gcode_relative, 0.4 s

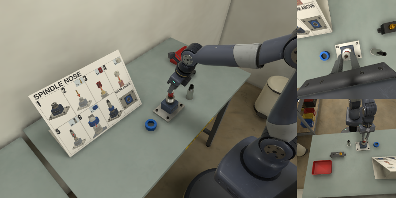R 506 98 149, 30 6 -95, 22 -98 0, 24. Base. Camera 66 616 800, 52 -44 -73, -65 -76 0

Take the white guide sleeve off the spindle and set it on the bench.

G91 G1 X0.3 Y0.6 Z23.5 A0.0 B0.0 C0.0 S12.0
